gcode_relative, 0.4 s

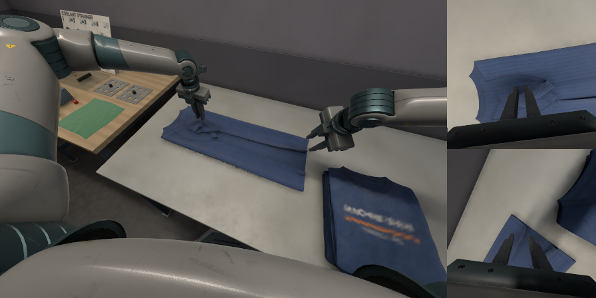R 537 -282 103, 36 -2 -93, -92 -19 -35, 40. L 659 199 71, 15 -4 -99, -26 -97 0, 16. Base. Camera 128 10 564, 58 8 -81, 14 -99 0

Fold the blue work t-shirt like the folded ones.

T1 G91 G1 X4.8 Y-0.6 Z3.5 A-1.5 B2.6 C8.3 S40.3
T2 G91 G1 X0.1 Y1.2 Z-21.4 A0.7 B1.9 C0.0 S18.8
